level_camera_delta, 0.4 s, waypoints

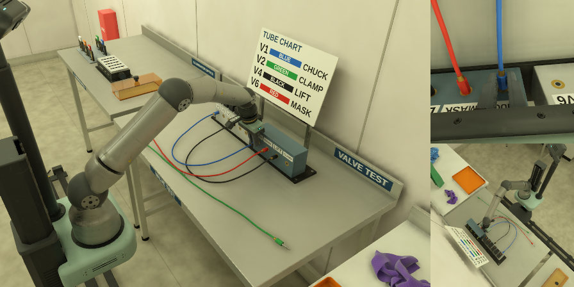R 153 839 1221, 21 97 14, -55 0 84, 14. Base. Camera 907, 0 57 82, 100 0 0

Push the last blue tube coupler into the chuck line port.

R512501507501500499487 B500500500
